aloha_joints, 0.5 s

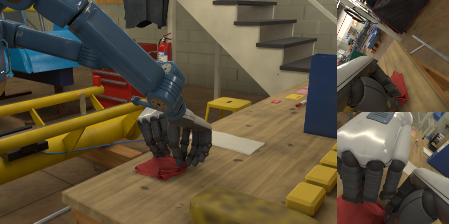R joints -63 145 17 79 14 26 94, 838 -370 894, -1 2 -100, 68 73 1, 0, tips 22 49 175, 29 70 178, 5 66 177, -18 70 172, -39 73 155. L joints 75 -8 -81 43 114 -68 -99, 765 -303 897, 18 -27 -95, 69 72 -8, 0, tips 19 -55 177, 30 -73 179, 6 -73 178, -18 -70 173, -39 -73 155. Torso joints 381. Camera 682 -1381 1345, 10 96 -28, 99 -11 -1
[1.317, -0.141, -1.419, 0.752, 1.996, -1.189, -1.725, 0.00, 0.019, -0.055, 0.177, 0.030, -0.073, 0.179, 0.006, -0.073, 0.178, -0.018, -0.070, 0.173, -0.039, -0.073, 0.155, -1.100, 2.539, 0.293, 1.379, 0.238, 0.459, 1.644, 0.00, 0.022, 0.049, 0.175, 0.029, 0.070, 0.178, 0.005, 0.066, 0.177, -0.018, 0.070, 0.172, -0.039, 0.073, 0.155, 0.381]

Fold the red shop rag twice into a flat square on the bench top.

[1.315, -0.145, -1.419, 0.734, 1.991, -1.194, -1.737, 0.00, 0.022, -0.071, 0.172, 0.029, -0.063, 0.175, 0.006, -0.068, 0.176, -0.018, -0.070, 0.173, -0.039, -0.073, 0.155, -1.113, 2.540, 0.307, 1.373, 0.241, 0.447, 1.636, 0.00, 0.024, 0.073, 0.167, 0.028, 0.054, 0.172, 0.006, 0.061, 0.174, -0.018, 0.070, 0.172, -0.039, 0.073, 0.155, 0.381]
